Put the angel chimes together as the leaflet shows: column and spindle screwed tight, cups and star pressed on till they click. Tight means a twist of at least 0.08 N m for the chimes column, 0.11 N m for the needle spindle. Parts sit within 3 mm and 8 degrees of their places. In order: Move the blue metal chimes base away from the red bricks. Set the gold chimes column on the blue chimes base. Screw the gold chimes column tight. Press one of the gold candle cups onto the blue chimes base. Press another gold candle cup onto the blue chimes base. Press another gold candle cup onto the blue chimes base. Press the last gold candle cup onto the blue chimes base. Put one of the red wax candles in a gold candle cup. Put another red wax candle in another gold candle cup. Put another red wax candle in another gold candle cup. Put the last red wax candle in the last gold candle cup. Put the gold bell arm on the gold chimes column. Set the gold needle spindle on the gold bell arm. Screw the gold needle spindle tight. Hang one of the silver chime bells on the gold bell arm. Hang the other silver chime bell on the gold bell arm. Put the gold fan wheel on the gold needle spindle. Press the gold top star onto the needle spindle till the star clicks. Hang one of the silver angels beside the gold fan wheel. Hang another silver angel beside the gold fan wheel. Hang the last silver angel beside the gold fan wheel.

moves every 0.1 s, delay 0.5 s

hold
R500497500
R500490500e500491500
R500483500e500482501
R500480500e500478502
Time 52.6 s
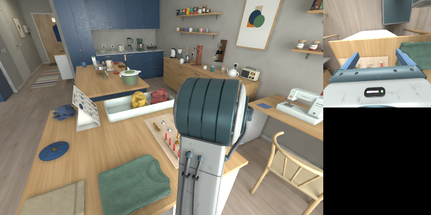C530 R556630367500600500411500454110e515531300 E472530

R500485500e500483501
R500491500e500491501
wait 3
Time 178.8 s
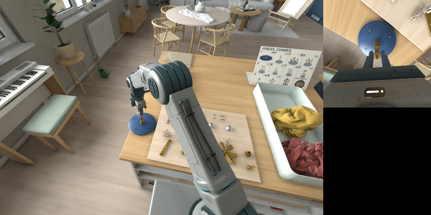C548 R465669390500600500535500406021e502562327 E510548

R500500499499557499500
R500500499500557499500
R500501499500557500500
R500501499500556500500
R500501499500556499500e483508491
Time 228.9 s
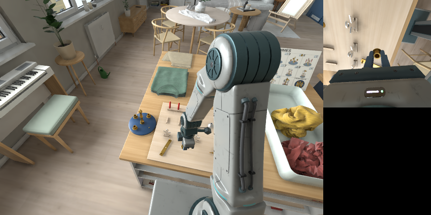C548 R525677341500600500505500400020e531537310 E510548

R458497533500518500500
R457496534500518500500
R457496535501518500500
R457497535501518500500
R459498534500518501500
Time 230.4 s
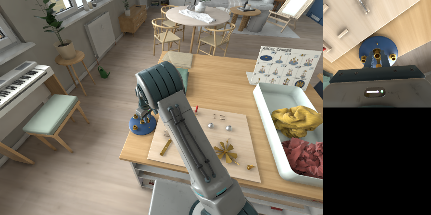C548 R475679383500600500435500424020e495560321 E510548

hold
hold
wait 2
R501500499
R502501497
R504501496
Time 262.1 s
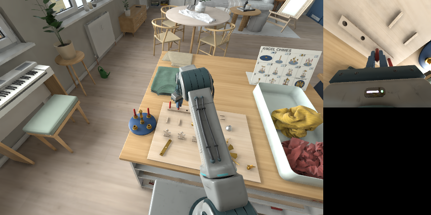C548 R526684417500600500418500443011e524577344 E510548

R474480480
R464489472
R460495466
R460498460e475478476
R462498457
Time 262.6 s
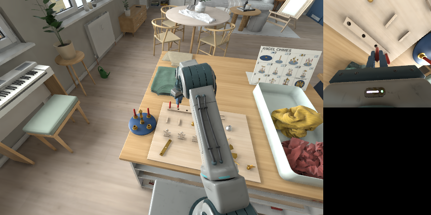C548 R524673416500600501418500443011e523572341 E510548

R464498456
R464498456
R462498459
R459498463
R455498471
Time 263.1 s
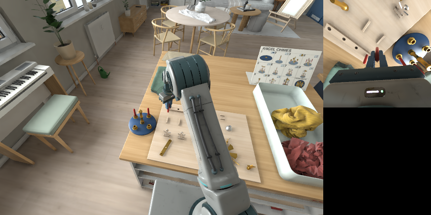C548 R505669399500600501418500443011e513560330 E510548

R452498480
R448499493
R448500503
R453502510e474522502
R461504512e477523504
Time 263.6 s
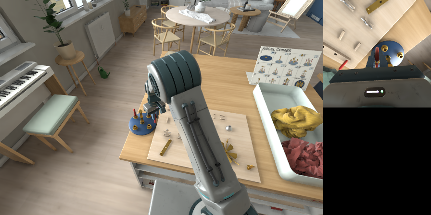C548 R485668379500600501418500443011e503551317 E510548

R474506509500500500500e485518505
R487506505e493511505
R496505502
hold
hold
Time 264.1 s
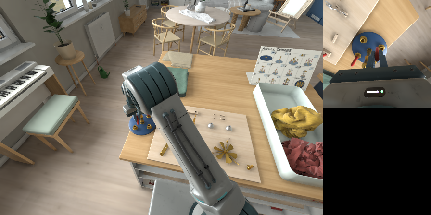C548 R459668378500600500418500443011e491556314 E510548

hold
hold
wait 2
R501500499
R502501498
R503502497
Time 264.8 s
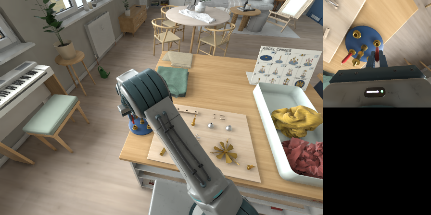C548 R454671380500600500418500443011e487561316 E510548

R503503497
R502504497
R501505499
R500505500
R500505500
R500506500
R500506500
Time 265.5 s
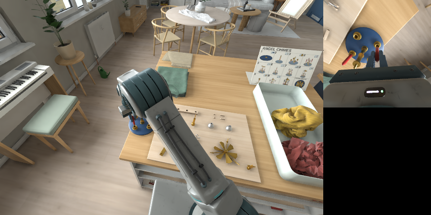C548 R455672379500600500418500443011e487561315 E510548

R500506500
R500505499
R500505499
R500505500
R500505501
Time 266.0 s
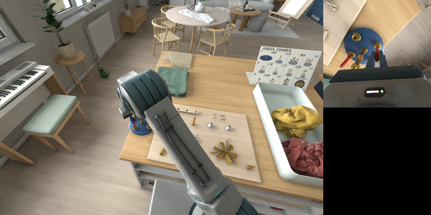C548 R455675379500600500418500443011e486562316 E510548

R501506500
R501506500
R500506500
R500505500
R500505500
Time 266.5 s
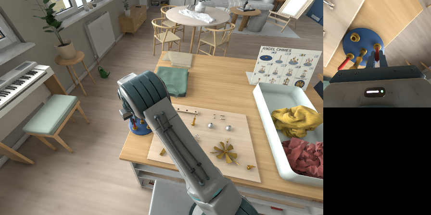C548 R455677378500600500418500443011e486564317 E510548

R501504500
hold
R500500500
hold
hold
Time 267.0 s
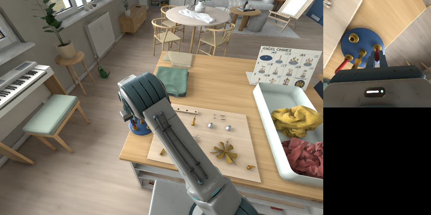C548 R455680379500600500418500443011e485565318 E510548

hold
hold
hold
R501500500500500500516
hold
hold
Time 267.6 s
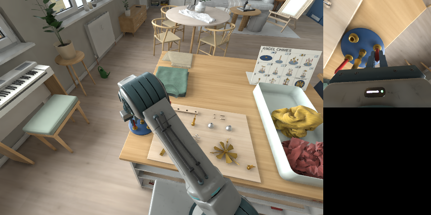C548 R455680379500600500418500443011e485565318 E510548

hold
R500496500
R500491500
R500481500
R500470499
R500461500
R500458499
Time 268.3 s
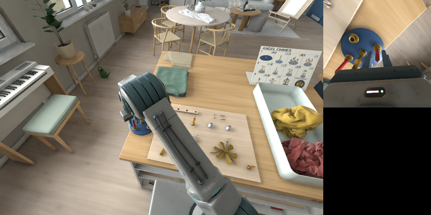C548 R455680379500600500418500443027e485565318 E510548

R503460502
R508466506
R517477513
R528490521
R536500528
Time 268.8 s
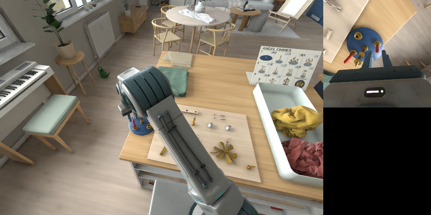C548 R455666379500600500418500443027e488559315 E510548

R541506531
R542507531
R543507531
R543507531e516512521
R542508532e516514521
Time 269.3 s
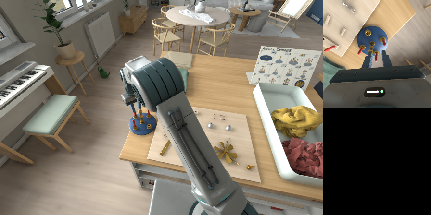C548 R463654385500600500418500443027e494553313 E510548

R542508532e518516522
R543507532e520518522
R542508531e520519522
R539510529e520520521
R532513524e517520518
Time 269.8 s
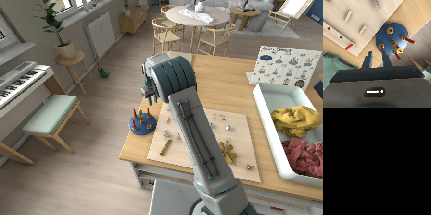C548 R485658401500600500418500443027e503558324 E510548

R522518516e511519514
R511518508e505514509
R504515503e501509505
R501509501
R500504500
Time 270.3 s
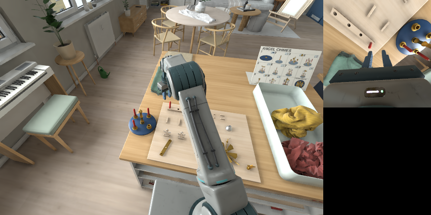C548 R506662417501600500418500443027e513568336 E510548

hold
hold
hold
R500500500
hold
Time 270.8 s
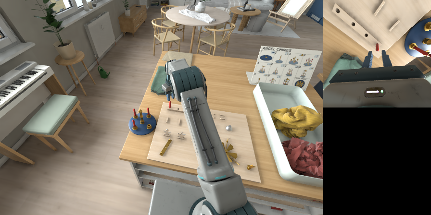C548 R511669420501600500418500443027e516574340 E510548

hold
R500503500500500501500
R500507500
R500516500
R500523500
R500527500
R500525500
R500518500
R500511500
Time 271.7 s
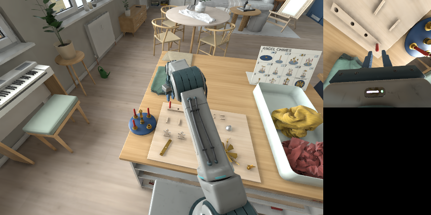C548 R511671421500600500418500443027e517575341 E510548

hold
hold
hold
R500500500500500500473
hold
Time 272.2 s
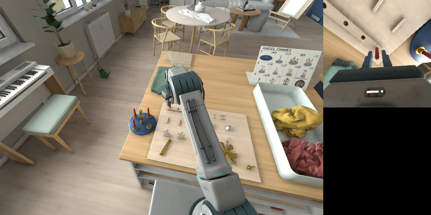C548 R511683420500600500418500443027e516581344 E510548

hold
hold
hold
hold
R500494500
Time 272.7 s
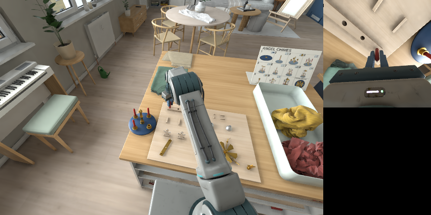C548 R511684421500600500418500443011e516582344 E510548

R500486499
R499475498
R496470494
R488472486
R479480476
R470488467
R466493462
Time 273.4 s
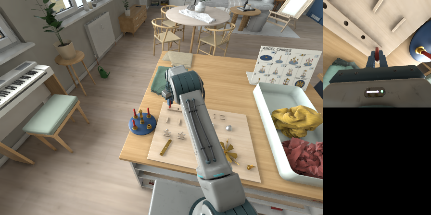C548 R511680420500600500418500443011e516580343 E510548

R464496460e476477475
R464496460
R463496459
R465497460
R469499464
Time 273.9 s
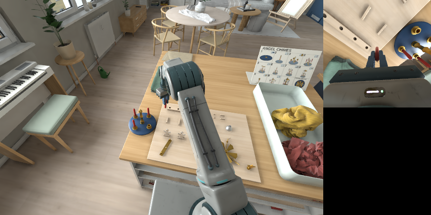C548 R501669409500600500418500443011e512567335 E510548

R474503471
R483505482
R491506491
R497504497
hold
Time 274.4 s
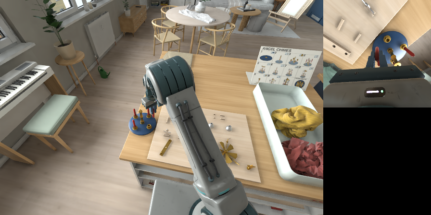C548 R482668389500600501418500443011e501557322 E510548

hold
hold
hold
hold
hold
